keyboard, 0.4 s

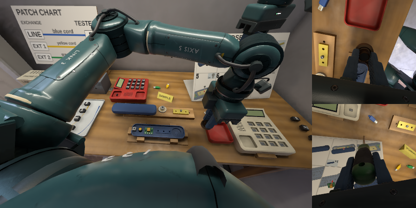R 273 145 340, 0 100 1, -93 0 -37, 32. L 171 289 185, 0 100 0, -8 0 -100, 19. Base. Head 21 48. Camera 396, 0 74 67, 100 0 0

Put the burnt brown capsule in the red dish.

R> x31 L> d54 f5 s1 x3
